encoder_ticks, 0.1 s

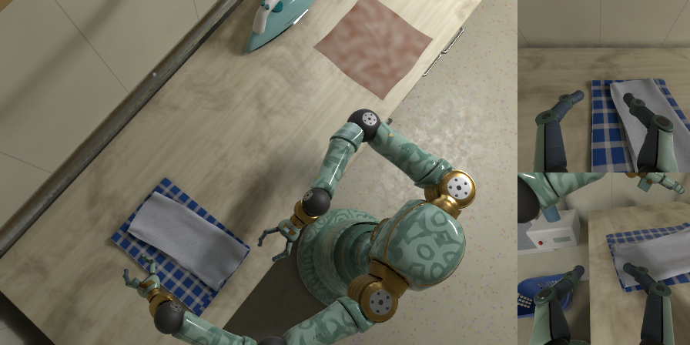R joints 99 6 -81 108 61 -34 124, 320 242 122, 10 93 -35, 99 -11 0, 39, tips 0 -25 96, 0 25 97. L joints 109 73 -87 62 111 -43 64, 550 475 135, 89 -11 -44, -12 -99 0, 39, tips 0 25 96, 0 -25 97. Torso joints 271. Camera 324 270 1110, 14 -17 -98, -77 -63 0
3172,2113,1131,3276,2746,1658,3461,39,0,-25,96,0,25,97,3287,2874,1056,2753,3305,1562,2772,39,0,25,96,0,-25,97,271

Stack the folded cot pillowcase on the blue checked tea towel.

done
